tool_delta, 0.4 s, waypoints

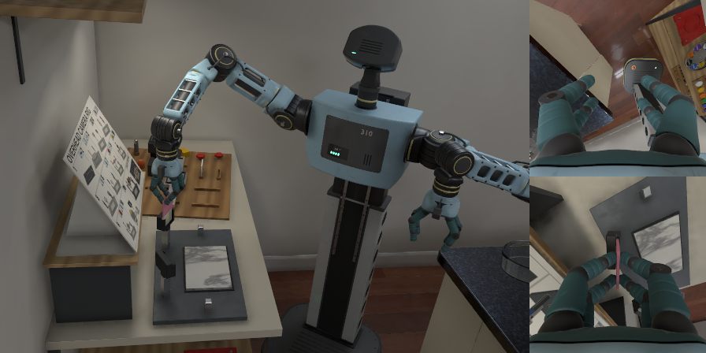R -222 774 1307, 1 100 0, 97 -2 -24, 0, tips 19 -6 130, 19 8 130, -19 7 131, -19 -8 130. L 479 679 1047, 0 100 0, -89 0 46, 60, tips 19 38 131, 19 -38 131, -19 -37 131, -19 38 131. Base. Camera 978, 4 46 89, 100 -9 0

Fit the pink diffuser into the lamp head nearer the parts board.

R502500505t500511494i500481489m500481490r500518491 L500500500500500500501t500500500i500501500m500500500r500500500 B500500500
